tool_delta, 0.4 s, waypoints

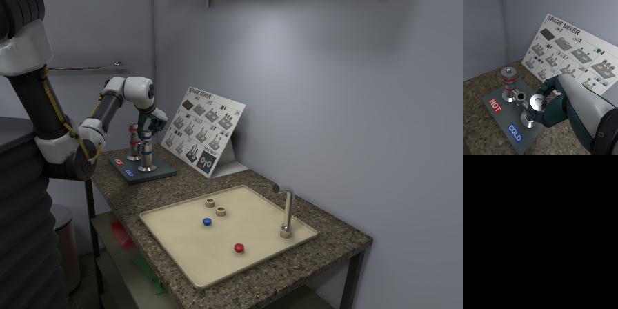R -282 349 1090, -32 93 20, 49 -2 87, 34, tips 15 22 124, 24 71 125, 6 71 125, -10 43 56, -22 42 50. Base. Camera 512, 2 36 93, 100 -5 0

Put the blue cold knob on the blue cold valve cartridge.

R497499508500500500485t501508499i500494499m500497500r500500500l501500500
